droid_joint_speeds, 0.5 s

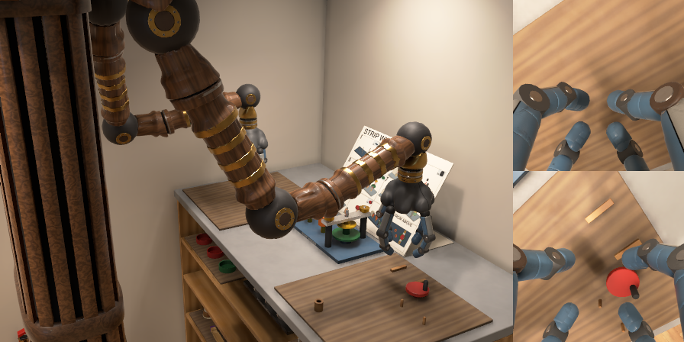R joints 15 21 -20 88 8 -108 89, 683 -239 126, 0 1 -100, 12 -99 -1, 73, tips 0 -46 179, 47 0 179, 0 46 179, -47 0 179. L joints 85 29 -89 105 30 -103 26, 551 392 108, 0 0 -100, -97 -25 0, 33, tips 0 26 178, 27 0 179, 0 -26 178, -27 0 179. Torso joints 604. Base. Camera -222 -1219 826, 41 83 -36, 89 -45 -1

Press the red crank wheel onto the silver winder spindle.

[0.16, -0.01, 0.06, -0.12, -0.02, 0.12, 0.14, 0.62, 0.000, 0.000, 0.000, 0.000, 0.000, 0.000, 0.000, 0.000, 0.000, 0.000, 0.000, 0.000, 0.00, 0.00, 0.00, 0.00, 0.00, 0.00, 0.00, 0.83, 0.000, 0.000, 0.000, 0.000, 0.000, 0.000, 0.000, 0.000, 0.000, 0.000, 0.000, 0.000, -0.001, 0.000, 0.000, 0.000]
